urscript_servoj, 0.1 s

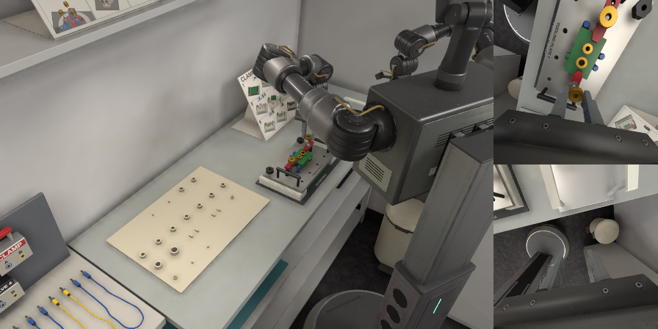R joints 108 37 -116 127 -70 3 -33, 427 -253 200, 0 0 -100, 50 -87 0, 44. L joints 96 7 -113 93 -68 5 126, 510 66 138, 0 0 -100, 77 64 0, 26. Torso joints 853. Base. Camera -552 832 1043, 70 -33 -63, -43 -90 0
servoj([1.8881, 0.6503, -2.0220, 2.2140, -1.2207, 0.0527, -0.5777]) # right
rq_move(153) # right
servoj([1.6807, 0.1212, -1.9651, 1.6194, -1.1882, 0.0915, 2.1918]) # left
rq_move(194) # left
set_torso([0.853])
set_base([0.000, 0.000, 0.0000])

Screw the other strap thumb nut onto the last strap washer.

servoj([1.6658, 0.1129, -1.9681, 1.6098, -1.1812, 0.0814, 2.1918]) # left
rq_move(254) # left
set_base([0.000, 0.000, 0.0002])
